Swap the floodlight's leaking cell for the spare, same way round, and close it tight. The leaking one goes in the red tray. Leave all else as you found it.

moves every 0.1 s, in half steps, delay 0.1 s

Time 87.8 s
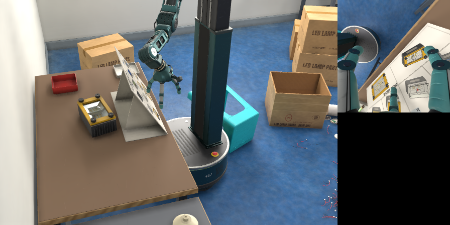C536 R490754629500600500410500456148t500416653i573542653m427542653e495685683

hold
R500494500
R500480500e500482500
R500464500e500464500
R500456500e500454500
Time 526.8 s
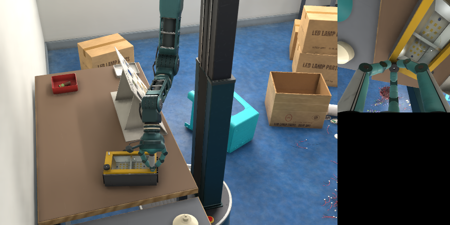C536 R482758516500600499499501600018t500485652i515509652m483510652e496695599

Rt500499500i501500500m499500500
hold
Rt500498500i501500500m499501500
Ri501501500m498501500
Rt500494500i504502500m495503500
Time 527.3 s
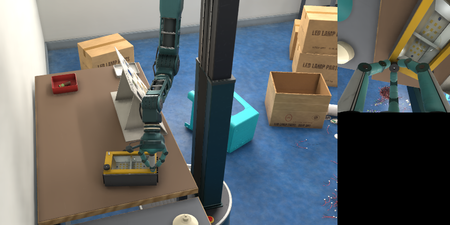C536 R482758516500600500499500600023t500482652i517510652m481511652e496695599

Rt500491500i508504500m493504500
Rt500492500i506504500m496503500
Rt500495500m499501500
R498498499
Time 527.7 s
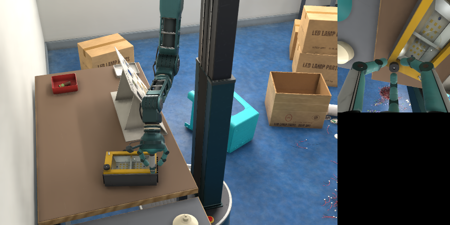C536 R482758516500600500499500600038t500473652i524514652m475514652e496695599

R497480500
R492458501500496500500
R455456504502476501500
R411468509502454501500
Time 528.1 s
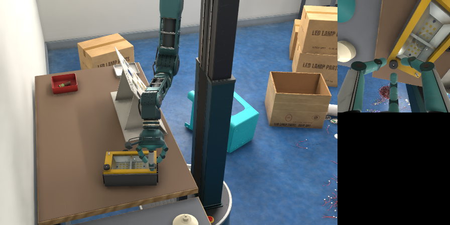C536 R481753516500600500497500600040t500472652i524514652m476514652e496695599

R379480510500440500500
R365490512501432498500
R360494511501430498500
R360494511500428500500
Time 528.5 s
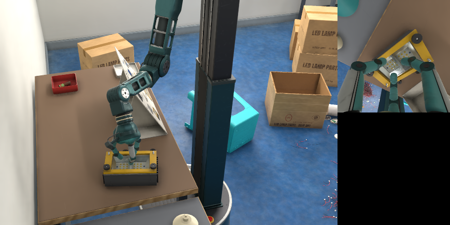C536 R456749519500600500454500589040t500472652i524514652m476514652e485692592

R361492513495422506500
R365492517490416512500
R391494524490404518500
R423496526493392520500
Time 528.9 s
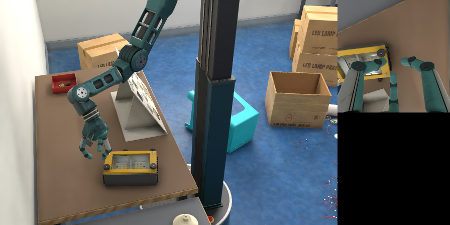C536 R427748522496600495413499550040t500472652i524514652m476514652e463679581

R457498529500386518500
R483498530508386515500
R498500530512386513500
R501500527512386513500
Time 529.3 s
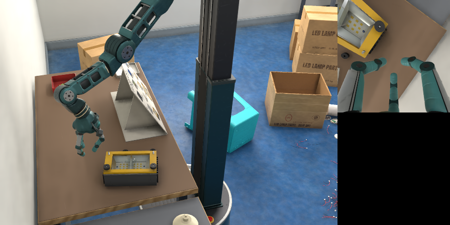C536 R419748528491599489405488471040t500472652i524514652m476514652e452665573

R501500530515386510500
R500500531517386504500
R498502530520386498500
R498502527519384495500
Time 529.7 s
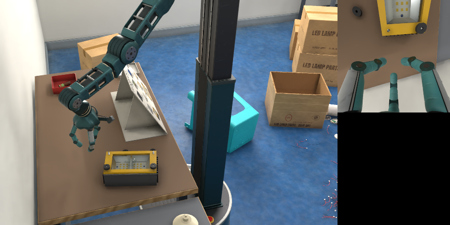C536 R419747535495600492457491410040t500472652i524514652m476514652e455665570

R501502527515386497500
R500502528508390499500
R501502530503388503500
R501500533500386503500
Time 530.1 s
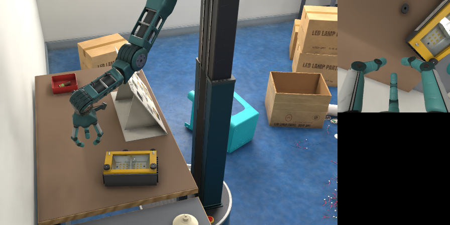C536 R418748541501600500535499406040t500472652i524514652m476514652e463674574

R513504534500384503500
R526510535500386503500
R558520533500390503500
R592530533500396500500
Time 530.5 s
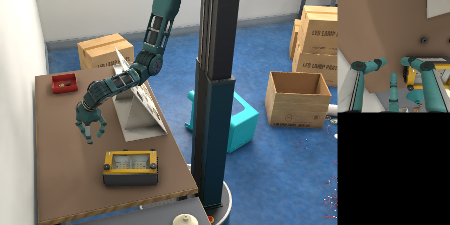C536 R422749548500600500592500462040t500472652i524514652m476514652e477689590

R620538531500408500500
R630540529499422502500
R631542527500430500500
R630542526498434499500
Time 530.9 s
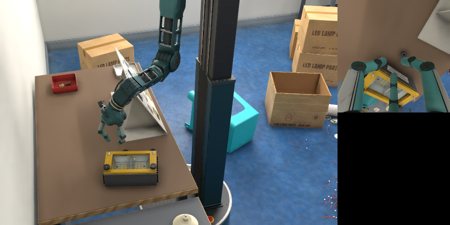C536 R446756554499600501597501525040t500472652i524514652m476514652e496697612

R628542524500434497500
R626542525500436497500
R604536519500448497500
R576526515500462497500
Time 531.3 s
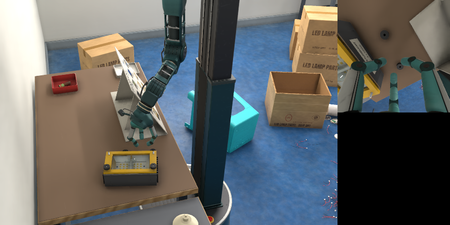C536 R472765559499600501575501566040t500472652i524514652m476514652e504697631

R543516508500478497500
hold
R503502500
hold
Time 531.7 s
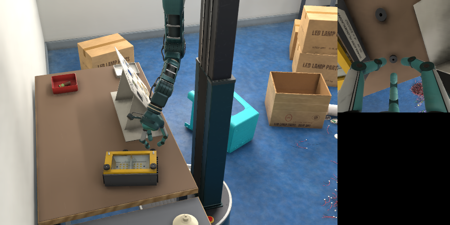C536 R480767561499600500566500575040t500472652i524514652m476514652e504696637

R500502500
R500522500498500499500
R501544498
R501550498
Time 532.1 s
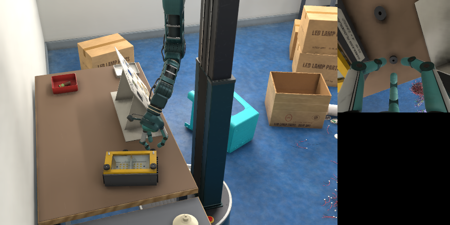C536 R480770561500600500566500575040t500472652i524514652m476514652e504696637

R501544498
R500526500
hold
R499502502
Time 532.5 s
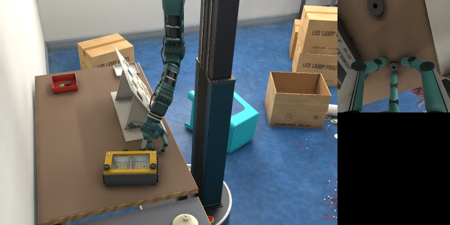C536 R480778560500600500566500575040t500472652i524514652m476514652e503697635

hold
Rt500501500i499499500
Rt500505500i496498500m503498500
hold
Rt500505500i496498500
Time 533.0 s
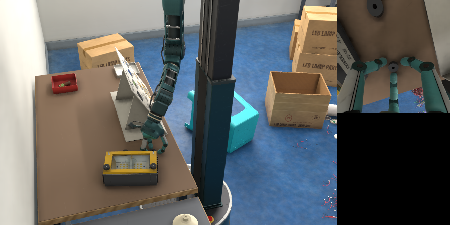C536 R480778560500600500566500575037t500474652i523513652m476514652e503697635

Rt500505500i496498500m503498500
Rt500505500i496498500
Rt500505500i496498500m503498500
Rt500505500i496498500m503498500
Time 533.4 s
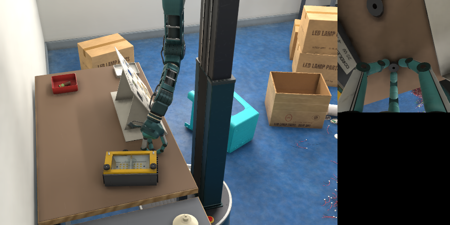C536 R480778560500600500566500575026t500480652i518511652m480512652e503697635

Rt500505500i496497500m503498501
Rt500499500i500500499m501500501
Rt500506497i491495496m507496497
Rt500514493i483490490m516491491
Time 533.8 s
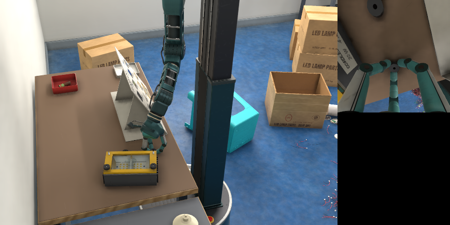C536 R480778560500600500566500575022t500483653i517510653m482511653e503697635

R500500500t500520489i476486484m523487484
Ri477487485m523487485
hold
R498490499t500513494i483490491m515491492
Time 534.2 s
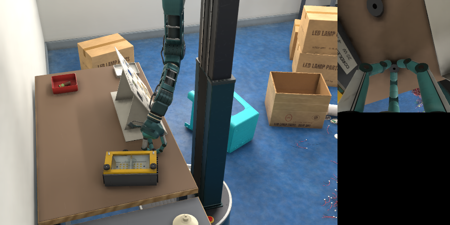C536 R480778560500600500566500575018t500485652i515509652m484509651e503697635

R495468496i484491491
R482444487500502500500
R453430469500504500500
R426424451500506500500
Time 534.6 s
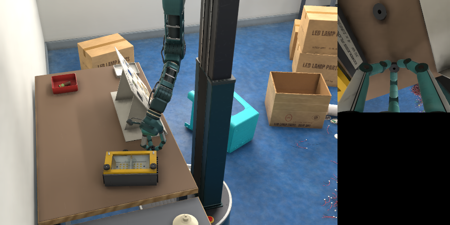C536 R479772559500600500566500575018t500484652i515509652m483510652e504697635

R413422442500506500500
R410422440501506498500
R407424437502506501500
R405438436502508501500
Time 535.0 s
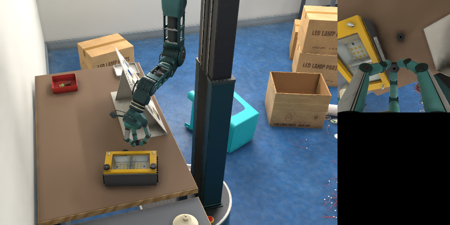C536 R462756548501600499569500572018t500484652i515509652m483510652e501698622

R407472437500508500500
R419504447500506500500
R453528469t500515492i482489489m517490490
R483532489t500517491i480488487m519489488
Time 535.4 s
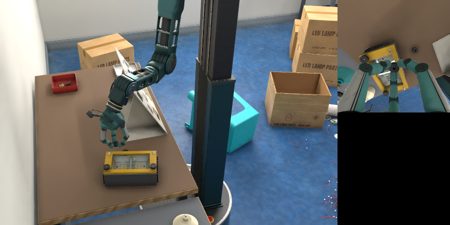C536 R443749536501600500573499569018t500484652i515509652m483510652e490696604

R500520500t500519490i477486486m522487487
Rt500517491i479487487m520488488
Rt500513494i485490492m515491492
hold
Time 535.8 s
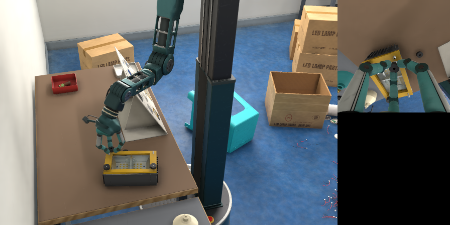C536 R441753534501600500573500568018t500485652i515509652m483510651e489695602

hold
Rt500513493i484490491
R500500497
hold
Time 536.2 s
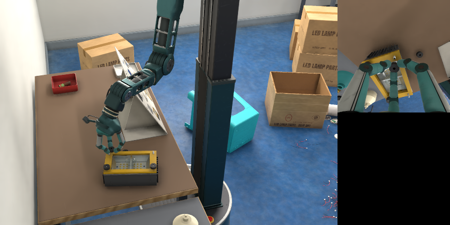C536 R441753534500600500573500568018t500484652i515509652m483510651e489695602

hold
hold
R490502505
R482504509
